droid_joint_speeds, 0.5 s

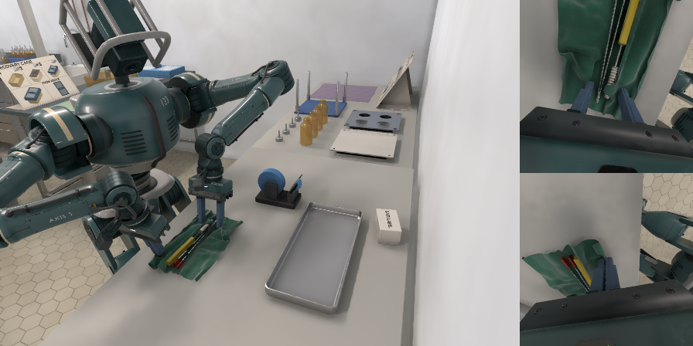R joints 73 63 -76 131 93 -81 -39, 325 -173 904, -7 27 -96, -97 -26 0, 2. L joints 108 18 -113 120 -88 56 24, 337 -9 895, 5 -20 -98, -97 -26 0, 46. Torso joints 355. Base. Camera 933 -485 1440, -57 67 -48, 77 63 -5

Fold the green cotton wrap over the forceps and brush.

[0.00, 0.00, 0.00, 0.00, 0.00, 0.00, 0.00, 0.98, 0.01, 0.00, 0.00, 0.00, -0.01, 0.01, 0.00, 0.48, 0.000, 0.000, 0.000, 0.000]
